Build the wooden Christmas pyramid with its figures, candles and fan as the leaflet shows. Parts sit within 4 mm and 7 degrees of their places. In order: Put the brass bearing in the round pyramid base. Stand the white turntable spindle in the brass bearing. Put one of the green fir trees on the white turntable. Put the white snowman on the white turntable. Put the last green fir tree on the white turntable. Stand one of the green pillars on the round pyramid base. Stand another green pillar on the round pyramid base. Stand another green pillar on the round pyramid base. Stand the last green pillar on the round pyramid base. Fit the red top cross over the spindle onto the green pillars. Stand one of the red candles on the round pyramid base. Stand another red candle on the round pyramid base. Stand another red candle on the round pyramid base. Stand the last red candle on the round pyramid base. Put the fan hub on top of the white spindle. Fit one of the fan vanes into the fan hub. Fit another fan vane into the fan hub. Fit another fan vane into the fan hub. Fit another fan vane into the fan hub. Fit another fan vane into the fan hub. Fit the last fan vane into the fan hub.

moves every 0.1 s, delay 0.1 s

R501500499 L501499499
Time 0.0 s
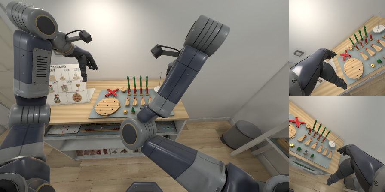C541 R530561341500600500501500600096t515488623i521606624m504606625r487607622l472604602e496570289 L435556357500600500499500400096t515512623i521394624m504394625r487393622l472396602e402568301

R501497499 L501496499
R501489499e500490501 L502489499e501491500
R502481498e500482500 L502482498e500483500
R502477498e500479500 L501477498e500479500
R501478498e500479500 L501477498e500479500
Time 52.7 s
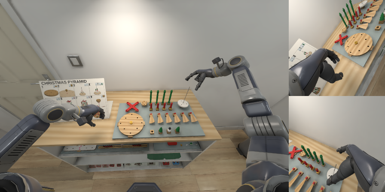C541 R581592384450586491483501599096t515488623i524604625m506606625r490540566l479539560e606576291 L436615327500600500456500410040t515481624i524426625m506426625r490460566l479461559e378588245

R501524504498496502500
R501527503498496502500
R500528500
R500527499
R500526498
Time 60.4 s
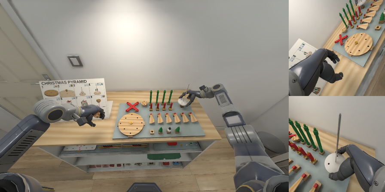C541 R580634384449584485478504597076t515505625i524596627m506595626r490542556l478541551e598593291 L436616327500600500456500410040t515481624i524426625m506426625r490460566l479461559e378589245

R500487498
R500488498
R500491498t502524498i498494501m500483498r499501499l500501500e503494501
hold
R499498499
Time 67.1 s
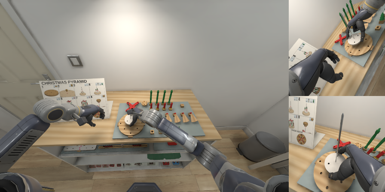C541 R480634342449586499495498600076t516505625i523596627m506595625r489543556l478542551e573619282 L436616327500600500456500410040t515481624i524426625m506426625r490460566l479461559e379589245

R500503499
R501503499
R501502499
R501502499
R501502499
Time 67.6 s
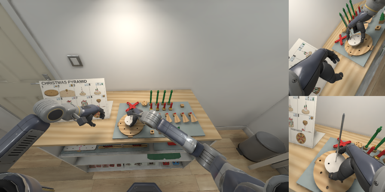C541 R479636342449586499495498600075t516505625i524596627m506595625r489543556l478542551e573620281 L436616327500600500456500410040t515481624i524426625m506426625r490460566l479461559e379589245

R502502499
R502502499
R501502499
R501503499
R501503499t499523498
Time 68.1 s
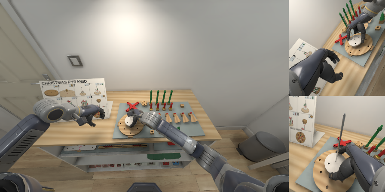C541 R480637342449586499495498600075t516505625i524596627m506595625r489543556l478542551e573621280 L436616327500600500456500410040t515481624i524426625m506426625r490460566l479461559e379589245

R501502499
R501502499
R501503499
R501499499
hold
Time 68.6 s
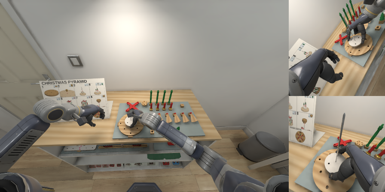C541 R480638342449586499495498600075t515505624i524596627m506595625r489543556l478542551e573621280 L436616327500600500456500410040t515481624i524426625m506426625r490460566l479461559e379589245

hold
hold
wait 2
Rt500521499i499495501m501484499
Rt500510500i499498500m500493500
Rt500499500i500501500m500501500
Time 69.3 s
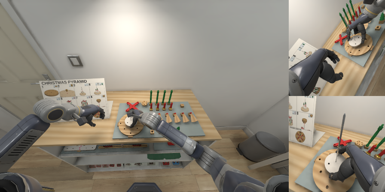C541 R480638342449586499495498600076t515505624i524596627m506595625r489543556l478542551e573621280 L436616327500600500456500410040t515481624i524426625m506426625r490460566l479461559e379589245

Rt500498500i500502500m500502500
Rt500497500i500502500m500503500
Rt500497500i500502499m500503500
Rt500487499i500504499m500509500r500499502l500499501
Rt500487499i500505499r500498506l501498505
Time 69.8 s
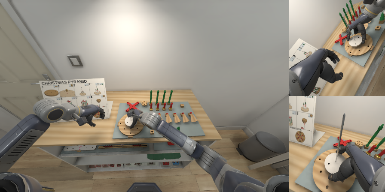C541 R480638342449586499495498600084t515500624i524599626m506599626r489543556l478542551e573621280 L436616327500600500456500410040t515481624i524426625m506426625r490460566l479461559e379589245

Ri500505499r500499505l500499503
Ri500503499r500499503l501499505
Rr500500502l501499504
hold
Ri500501500r500500502l500499502
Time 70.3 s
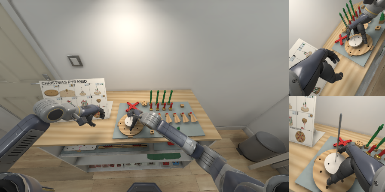C541 R480638342449586499495498600096t515488623i524605625m506606626r490541562l478540557e573621280 L436616327500600500456500410040t515481624i524426625m506426625r490460566l479461559e379589245

Rr500500502
Rr500500502l500500501
Rr500500502
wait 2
R502496499r500499501
R502492498
R502488499
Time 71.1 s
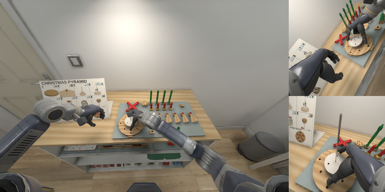C541 R480638342449586499495498600096t515488623i524604625m506606626r490541566l478539559e573621280 L436616327500600500456500410040t515481624i524426625m506426625r490460566l479461559e379589245

R502486499
R505485498
R509485498
R517486499
R524487499
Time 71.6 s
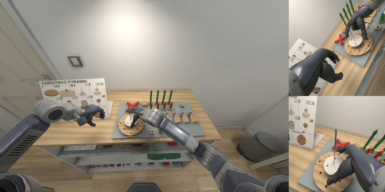C541 R483630342449586499495498600096t515488623i524604625m506606626r490540566l478539559e575619281 L436616327500600500456500410040t515481624i524426625m506426625r490460566l479461559e379589245

R527487499e516497495
R527487499
R527488499
R525488498
R520490498
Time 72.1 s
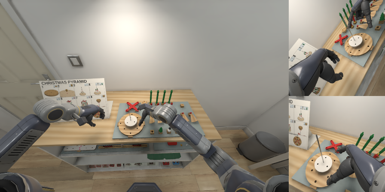C541 R496623342449586499495498600096t515488623i524604625m506606626r490540566l478539559e582619278 L436616327500600500456500410040t515481624i524426625m506426625r490460566l479461559e379589245

R515494499
R508497500
hold
hold
hold
